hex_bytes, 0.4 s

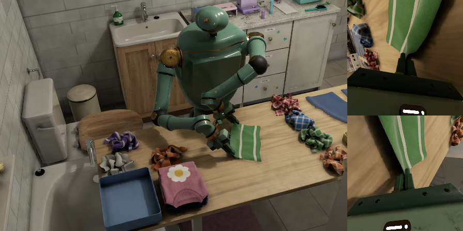R 193 1214 1238, 65 74 -18, 73 -67 -13, 3. L 243 1212 1461, 67 74 -5, -73 67 13, 3. Base. Camera 1243, -4 62 79, 100 7 0

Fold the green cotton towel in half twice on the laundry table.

8007AD7DD7E57FF7FEF7080184F7EB81A7FD7FFF70800800800
